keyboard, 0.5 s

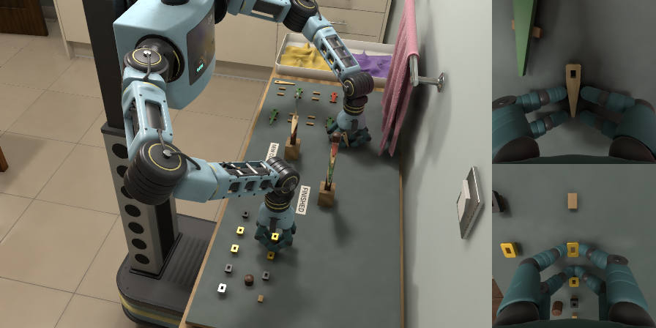R 85 948 789, 0 100 0, 97 0 -23, 10, tips 19 -14 131, 19 12 131, -19 6 129, -19 -5 128. L 331 972 1201, 0 100 0, 100 0 5, 15, tips 19 15 109, 19 -16 109, -19 -16 109, -19 16 109. Base. Camera 976, 1 66 75, 100 -2 0

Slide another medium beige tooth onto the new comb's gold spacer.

R> x10 L> x4 thumb 0 1 0 index 0 -1 0 middle 0 7 0 ring 0 -7 0
